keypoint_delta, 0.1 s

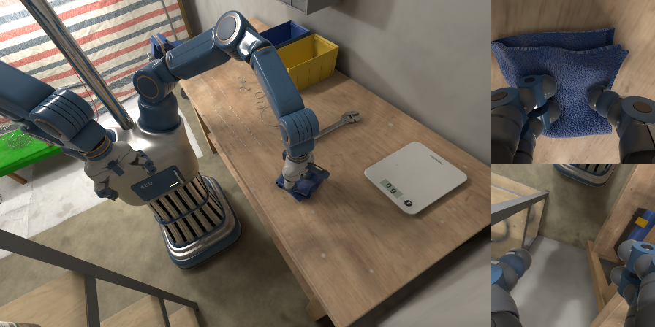R -364 456 322, 0 100 0, 70 0 71, 79, tips 0 -51 116, 15 51 117, -15 50 118. L 69 606 383, 3 100 2, -63 3 -78, 27, tips 0 25 116, 15 -24 117, -14 -24 117. Camera 642, -12 80 59, 99 14 0

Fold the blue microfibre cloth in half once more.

R500500500497500497503500503t500500500i500500500m500500500 L497503501499499495499499507t500502501i501498501m499498501
